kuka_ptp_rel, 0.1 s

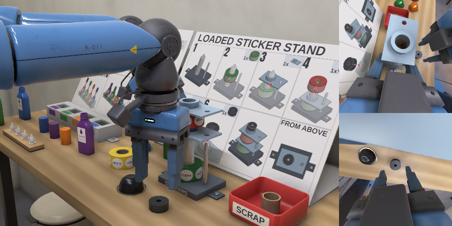R joints -14 15 75 0 -90 -30, 517 -107 62, 0 0 -100, 70 -72 0, 52. L joints -11 18 70 37 -67 -65, 593 -8 111, 26 -61 -75, -92 -39 0, 57. Torso joints 816. Camera 332 -673 357, 33 90 -29, 94 -34 0

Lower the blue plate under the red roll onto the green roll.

L: PTP_REL {A1 0.07, A2 0.10, A3 -0.56, A4 0.15, A5 0.32, A6 -0.36}
L: GRIP(49.2)
